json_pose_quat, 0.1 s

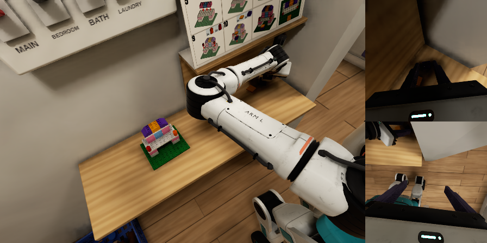R 299 -197 281, 0 0 -100, 0 -100 0, 128. L 543 -44 52, 43 -40 -81, -68 -73 0, 45. Base. Camera 81 463 652, 56 -13 -82, -39 -91 -13
{"right": {"position": [0.299, -0.197, 0.281], "rotation": [0.002, 1.000, -0.001, 0.001], "gripper": 0.128}, "left": {"position": [0.543, -0.044, 0.052], "rotation": [0.112, 0.885, -0.348, 0.290], "gripper": 0.045}, "base": [0.000, 0.000, 0.000]}

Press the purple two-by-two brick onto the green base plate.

{"right": {"position": [0.299, -0.197, 0.282]}, "left": {"position": [0.546, -0.047, 0.043]}}
